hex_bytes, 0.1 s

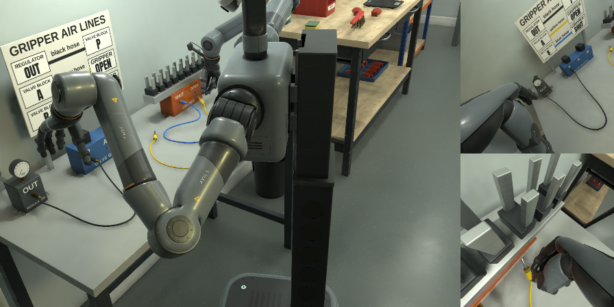R -156 776 1738, -36 84 -40, 30 51 80, 0, tips 18 45 119, 24 57 122, 6 52 122, -13 42 56. L -414 549 911, 0 100 -1, 81 0 -58, 96, tips 17 13 122, 29 -106 123, 6 -107 125, -18 -107 121. Base. Camera 1687, -3 53 85, 100 6 0

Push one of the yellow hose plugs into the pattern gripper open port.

800800800800800800FEF80180D7F68008008008007F180A800800800800800800800800800000800800800800800800800800800800800800800800800
